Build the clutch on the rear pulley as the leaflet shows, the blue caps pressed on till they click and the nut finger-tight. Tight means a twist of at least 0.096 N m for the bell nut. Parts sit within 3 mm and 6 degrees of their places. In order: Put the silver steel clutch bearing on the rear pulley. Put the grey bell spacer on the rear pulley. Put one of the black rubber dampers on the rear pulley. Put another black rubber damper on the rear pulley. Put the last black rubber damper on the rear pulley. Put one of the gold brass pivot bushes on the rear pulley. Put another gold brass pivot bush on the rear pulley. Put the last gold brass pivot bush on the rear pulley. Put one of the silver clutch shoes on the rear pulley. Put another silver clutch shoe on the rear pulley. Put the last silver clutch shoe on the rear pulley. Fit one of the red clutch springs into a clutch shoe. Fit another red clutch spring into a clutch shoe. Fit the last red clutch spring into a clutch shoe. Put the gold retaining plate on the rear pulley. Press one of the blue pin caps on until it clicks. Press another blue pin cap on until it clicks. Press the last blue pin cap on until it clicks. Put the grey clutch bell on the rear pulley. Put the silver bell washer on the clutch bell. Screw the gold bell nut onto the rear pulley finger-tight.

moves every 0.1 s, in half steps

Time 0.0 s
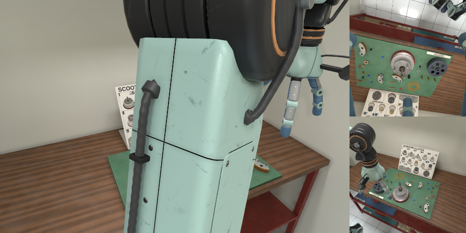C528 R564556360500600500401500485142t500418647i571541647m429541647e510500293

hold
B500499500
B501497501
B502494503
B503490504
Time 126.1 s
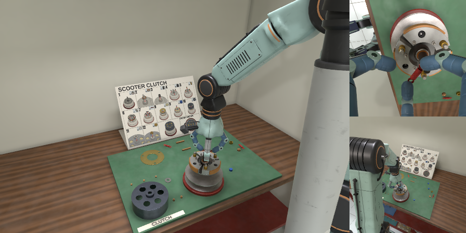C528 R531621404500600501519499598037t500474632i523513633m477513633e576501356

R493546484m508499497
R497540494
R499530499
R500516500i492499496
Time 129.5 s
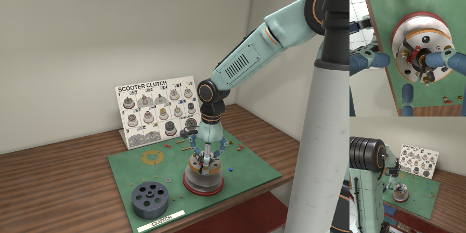C528 R532621405500600500518500598053t500465636i530517636m470517636e577501356

R550464561499474499500t500499501
R557492573500454500500m499500501
R560510576501434499500
R561520575501420499500
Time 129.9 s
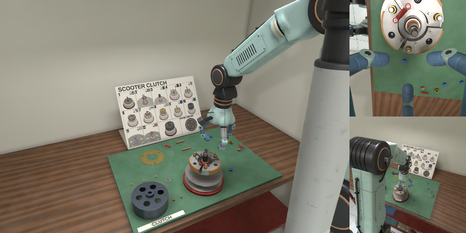C528 R544617420499600500484500599056t500465637i531518638m469518637e579502359

R560526573501418499500
R558528572501418499500
R557530570501416499500
R557528568501418499500
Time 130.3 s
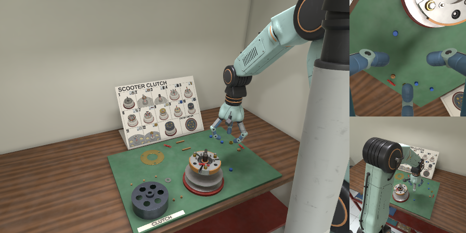C528 R557623435499600499429500570056t500464637i531518638m469518637e579506371

R558530566501420499500
R560530568501418499500
R558530569501418499500
R558530569503418500500
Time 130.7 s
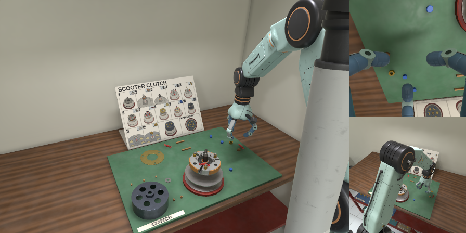C528 R570629450500600499401500515056t500464637i531518638m469518637e581513383

R560534570503418500500
R557538568501432499500
R548544562501458499500
R537550551501480499500
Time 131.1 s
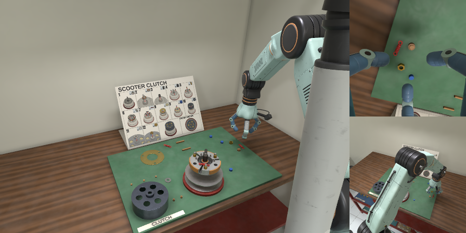C528 R583637465500600499406499467056t500464637i531518638m469518637e585522396

R524552532
R514548517503498500500
R507536507
R503520503
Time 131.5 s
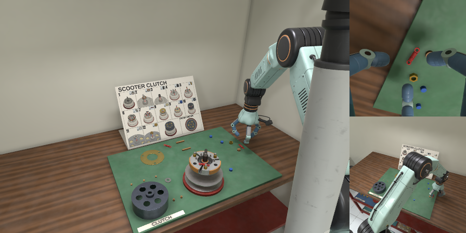C528 R586647470500600500407500464056t500464637i531518638m469518637e587529403

R501508501
hold
hold
hold
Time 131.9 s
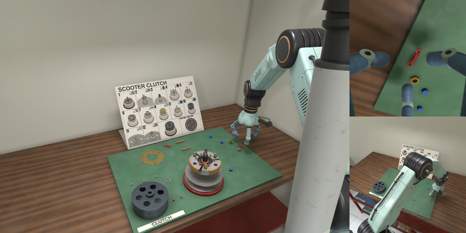C528 R587648470500600500407500464056t500464637i531518638m469518637e587530403

R500520500500498500500
R501538499
R500542500
R500538500
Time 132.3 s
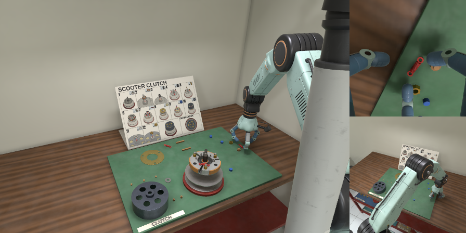C528 R587655470500600500407500463056t500464637i531518638m469518637e587533406

R499524501
R499512499
hold
R500502500
hold
Rm500501500
hold
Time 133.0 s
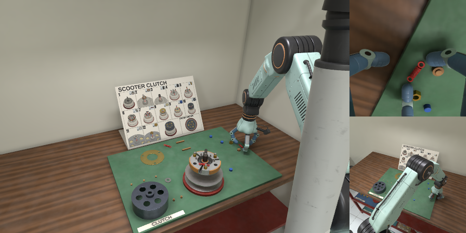C528 R586658470500600500407500463055t500465637i531518637m469518637e587535407

R501502501500498500500
R503502500t500501498i499499498m502500498
R503504500t500502499i497498499m503498499
R503506503t500504499i496496499m505497499
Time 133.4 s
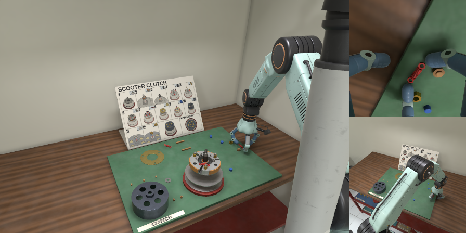C528 R587658470500600500407500463053t500466636i530518636m470517636e587535407

R501506501t500504499i495497499m505497499
Ri495497499
R501506501t500501499i497498499m502499499
R500506503t500501499i497498499m502499499
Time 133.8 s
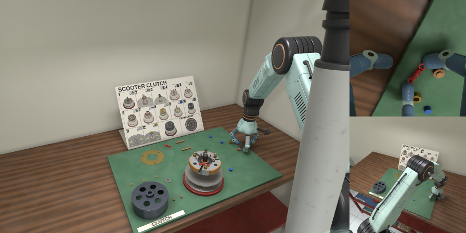C528 R587658470500600500407499463046t500469635i527516635m474516635e587535408

R499506501t500501499i497498499m502498499
Rt500501498i496498498m502498498
Rt500503497i495498496m504498496
Ri495497497m504498497
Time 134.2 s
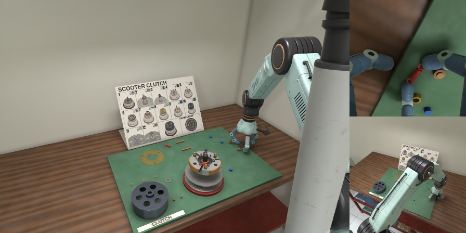C528 R587659470500600500407500463041t500471632i526514632m475514632e587536408

Rt500499500i501501500m499501500
Rt500500501i499501501m500501501
hold
R499500499i499501500m500501500
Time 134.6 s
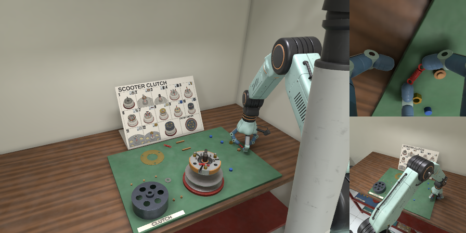C528 R587659470500600500407500463042t500472633i526514633m474514633e587536408

Rt500503499i496499499m503498499
R500502500t500503499i495498498m505497498
Rt500503499i495497498
Rt500502499m505498498
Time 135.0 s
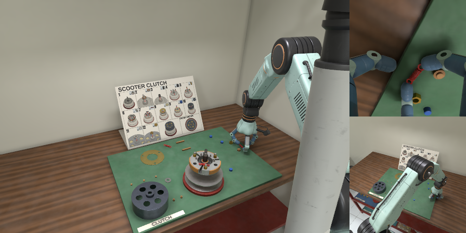C528 R587659470500600500407500463038t500475632i525513632m475513632e587536408

hold
hold
hold
hold
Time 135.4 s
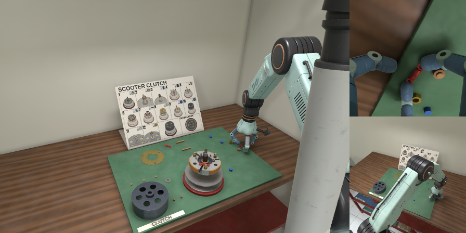C528 R587659470500600500407500463037t500475631i525513632m476512631e587536408

hold
hold
hold
hold
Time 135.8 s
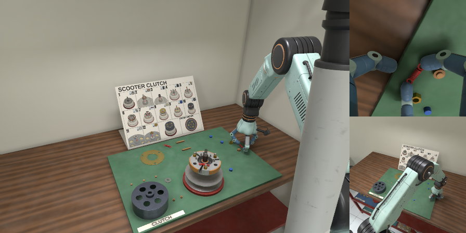C528 R587659470500600500407500463037t500475631i525513632m476512631e587536408

hold
R500498500
R501492501
R501486501
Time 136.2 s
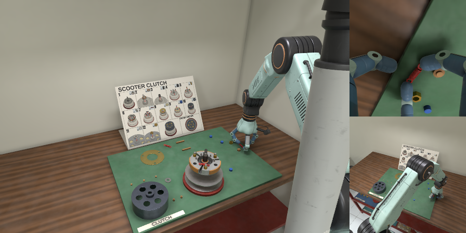C528 R587658470500600500407500463036t500475631i524512632m477512631e587535408

R501480499
R501476499
R503474500
R501484501
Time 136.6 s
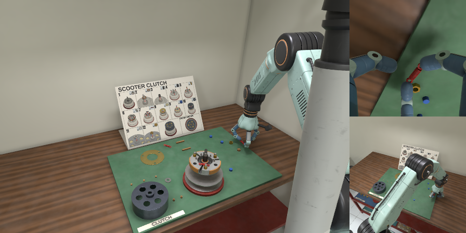C528 R587652470500600500407500463036t500475631i524512632m477512631e587532405

hold
R500500500
hold
hold
R496476496
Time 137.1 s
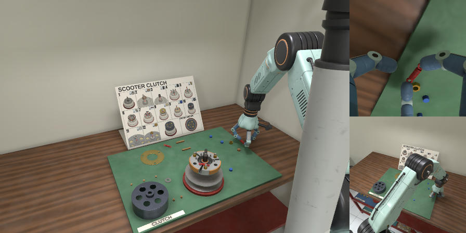C528 R587652470500600500407500463036t500475631i524512632m477512631e587532405

R490452487
R470440468
R452438449
R442446434
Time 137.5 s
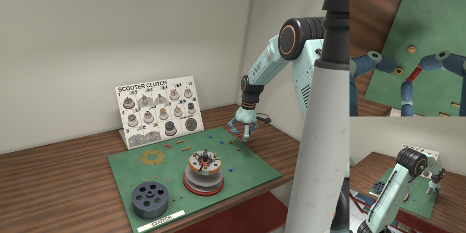C528 R579639462500600501407500463036t500475631i524512632m477512631e584522396

R437458424499502499500
R432466421499504499500
R426470418499504501500
R426468418499504501500
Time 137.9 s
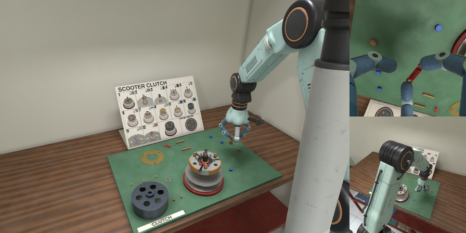C528 R564631444500600501406501465036t500476631i524512632m477512631e579512382

R430466420
R432468418499504501500
R433474420
R442484431497502500500
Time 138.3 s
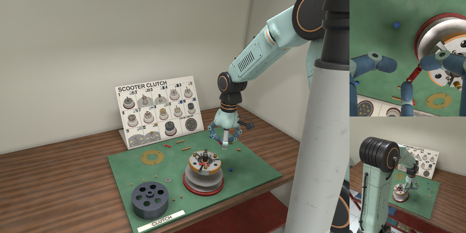C528 R551625428500600501406501467036t500476631i524512632m477512631e577505368

R450492442497502500500
R462506454
R474520463
R487526479
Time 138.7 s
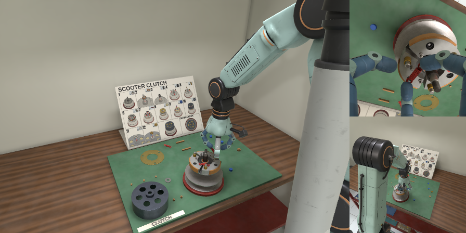C528 R542627417501600500405501468036t500476631i524512632m477512631e575504364

R496526493
R499516499
hold
R500500500
hold
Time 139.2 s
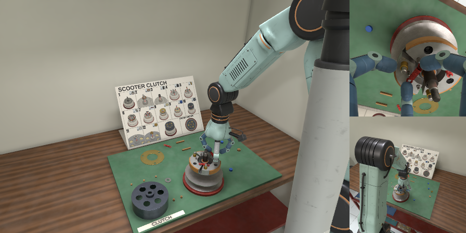C528 R542630416500600500405500468036t500476631i524512632m477512631e574505365

hold
R500504503500498500500
R500510503500494500500
R501512501
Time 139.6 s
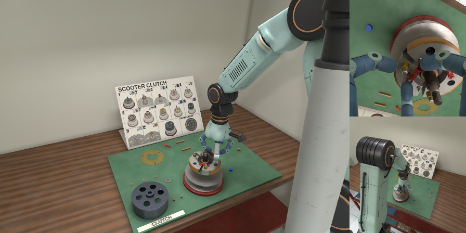C528 R542631417500600500406500465036t500476631i524512632m477512631e574505366

R503510500
R501510501
R501510501
hold
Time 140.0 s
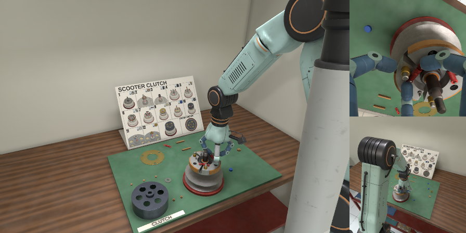C528 R542633417500600500406500465036t500476631i524513632m477512631e573506368

hold
R500500500
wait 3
Rt500498501i499501500m501501500
Rt500494502i502503501m497503501
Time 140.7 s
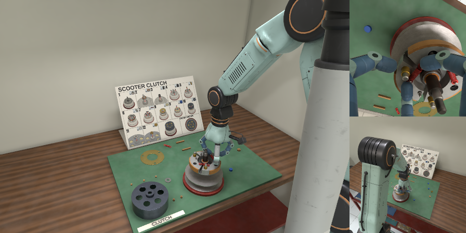C528 R542633417500600500406500465036t500475631i524513632m477512631e573506368

Rt500492502i504503501m495504502
Ri504503501
hold
Rt500497503i503502503m497502503
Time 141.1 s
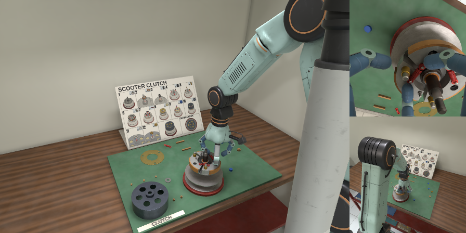C528 R542633417500600500406500465048t500467633i528516633m472516633e573506368

R500496500t500498502
Ri502501503
hold
hold
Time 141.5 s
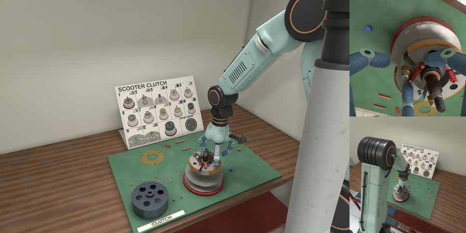C528 R542633417500600500406500465053t500466635i530517636m470517636e573506367

R497474500
R496446501
R494424509
R487418521500502500500t500498502i501501501m499501501
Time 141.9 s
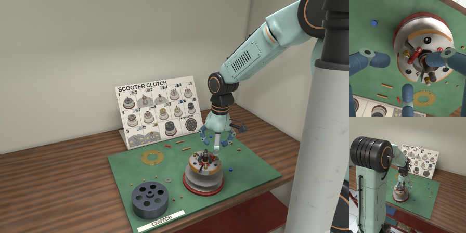C528 R541622418500600500406500465053t500466635i530517636m470517636e576503362

R465438550500514500500
R444470574500528500500
R434504584500548500500
R433526582500564500500
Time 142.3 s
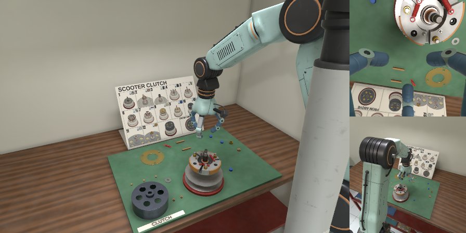C528 R531614432501600500401501486056t500464637i531518637m469518637e571507369

R432536577500574500500
R435540574501574501500
R432544577501574501500
R433546580501574501500
